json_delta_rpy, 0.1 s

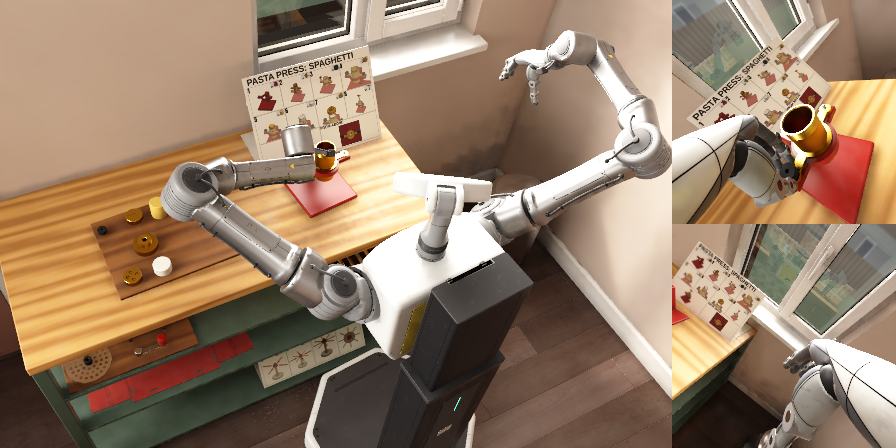R 384 -544 347, 0 0 -100, 100 0 0, 104, tips 9 -10 133, 25 112 135, 7 113 135, -11 113 131. L 555 41 159, 0 0 -100, -86 52 0, 17, tips 16 -33 134, 27 -67 136, 7 -65 134, -11 -46 60. Base. Camera -575 711 1554, 51 -36 -78, -51 -86 6

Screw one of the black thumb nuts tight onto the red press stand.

{"left": {"position": {"x": 0.4, "y": 0.0, "z": 0.0}, "grip": 0.17, "index": {"index_x": 0.2, "index_y": -1.0, "index_z": 0.1}}}
